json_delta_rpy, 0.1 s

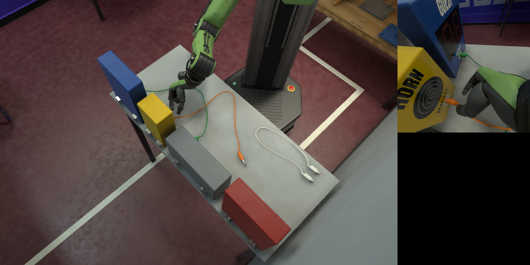R 514 -414 75, 66 -9 -75, -59 -69 -43, 16, tips 15 25 124, 15 69 125, 6 43 74, -10 40 66. Camera 1059 -226 1029, -43 -8 -90, -13 99 -3

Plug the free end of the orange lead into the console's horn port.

{"arm": {"position": {"x": -6.2, "y": 1.5, "z": 8.2}, "rotation": {"roll": -0.7, "pitch": -0.4, "yaw": 0.0}, "grip": 0.16}}
